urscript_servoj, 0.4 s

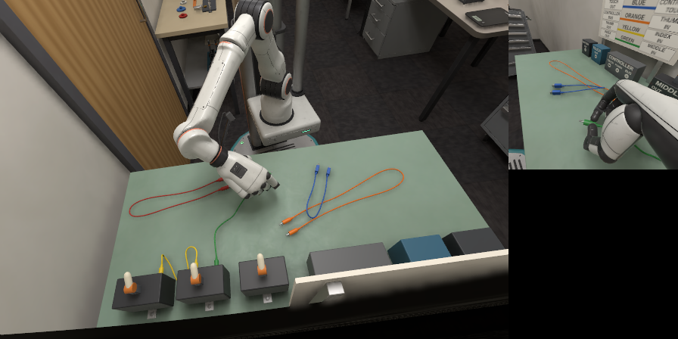R joints 43 17 97 14 98 -106, 498 -183 46, -22 40 -89, 87 48 0, 0, tips 24 51 154, 26 78 156, 10 64 89, -15 60 80, -31 59 73. Torso joints 287. Base. Camera 927 -282 748, -56 8 -82, 27 96 -9
servoj([0.7572, 0.3036, 1.6920, 0.2366, 1.7148, -1.8505])
rq_move(255)
set_thumb([0.024, 0.051, 0.154])
set_index([0.026, 0.078, 0.156])
set_middle([0.010, 0.064, 0.089])
set_ring([-0.015, 0.060, 0.080])
set_little([-0.031, 0.059, 0.073])
set_torso([0.287])
set_base([0.000, 0.000, 0.0000])

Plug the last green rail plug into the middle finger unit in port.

servoj([0.7375, 0.1034, 1.8699, 0.4661, 1.1908, -1.3722])
rq_move(254)
set_thumb([0.025, 0.057, 0.151])
set_index([0.027, 0.071, 0.153])
set_ring([-0.015, 0.061, 0.079])
set_little([-0.030, 0.059, 0.073])
set_base([0.000, 0.000, 0.0001])
